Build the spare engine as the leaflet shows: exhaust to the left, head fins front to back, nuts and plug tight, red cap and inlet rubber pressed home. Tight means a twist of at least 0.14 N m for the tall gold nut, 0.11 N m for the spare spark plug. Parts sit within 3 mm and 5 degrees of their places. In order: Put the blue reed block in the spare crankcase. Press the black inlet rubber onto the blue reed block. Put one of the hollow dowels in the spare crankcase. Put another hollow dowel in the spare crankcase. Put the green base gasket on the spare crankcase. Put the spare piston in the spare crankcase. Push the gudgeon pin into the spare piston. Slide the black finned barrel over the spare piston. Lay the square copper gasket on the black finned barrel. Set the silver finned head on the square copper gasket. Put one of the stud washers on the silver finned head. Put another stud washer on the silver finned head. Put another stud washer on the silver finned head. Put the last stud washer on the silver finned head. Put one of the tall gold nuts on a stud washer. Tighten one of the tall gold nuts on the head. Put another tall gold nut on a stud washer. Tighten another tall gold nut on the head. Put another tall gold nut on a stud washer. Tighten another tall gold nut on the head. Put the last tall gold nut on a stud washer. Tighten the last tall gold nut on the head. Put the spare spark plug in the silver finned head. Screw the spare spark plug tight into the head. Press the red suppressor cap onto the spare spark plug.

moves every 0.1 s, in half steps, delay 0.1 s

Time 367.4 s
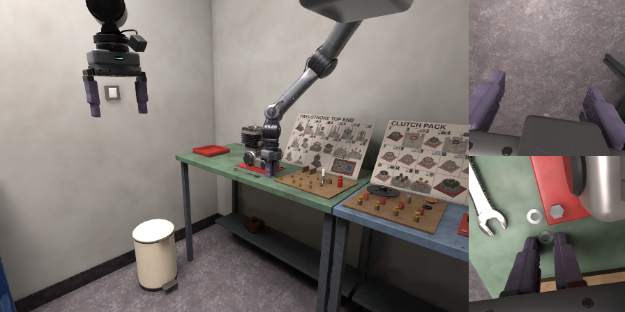C514 R540596537500600501576500564020e590470532 L433508400500600500571500570094e454421334

R500500500498500500505
hold
hold
hold
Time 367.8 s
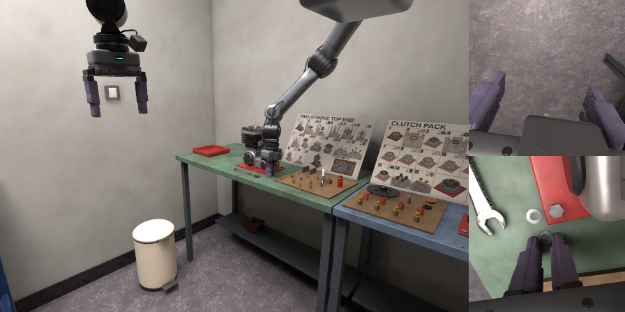C514 R540596537500600500576500564015e590470532 L433508400500600500571500570094e454421334

hold
R500502500500500500485
hold
hold
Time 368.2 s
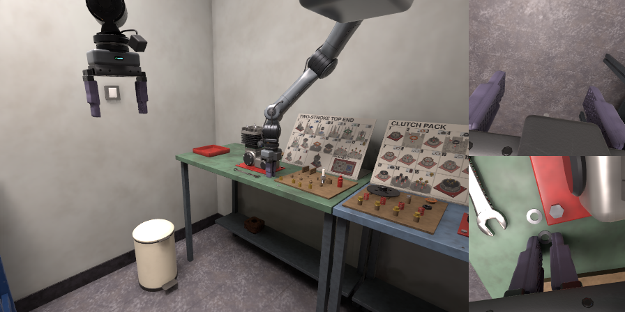C514 R540596537500600500576500564014e590470531 L433508400500600500571500570094e454421334

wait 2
R500482500
R500458500
R497426506
R496404510
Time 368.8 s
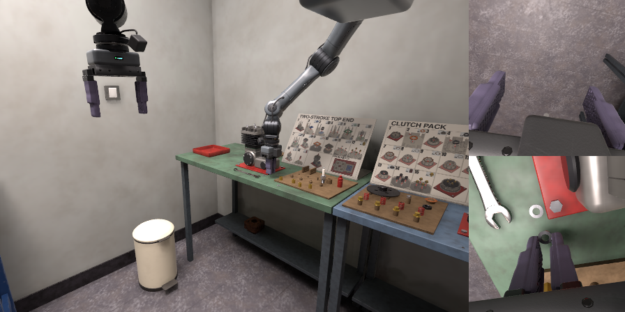C514 R540586537500600500576500564014e595465537 L433508400500600500571500570094e454421334

R491394517
R488394524
R482398535500498498500e506446536
R476402545
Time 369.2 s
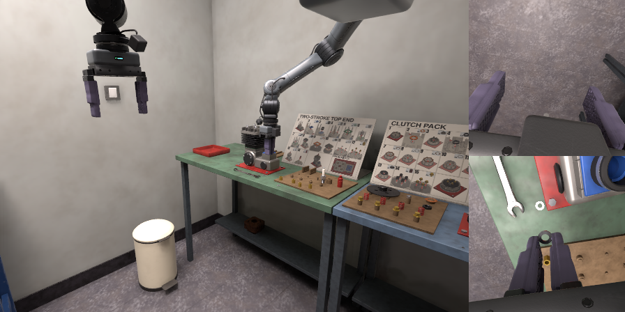C514 R538563542500600501576500565014e600454546 L433508400500600500571500570094e454421334

R473406548
R473410552498498500500
R467418559
R462428568500498500500
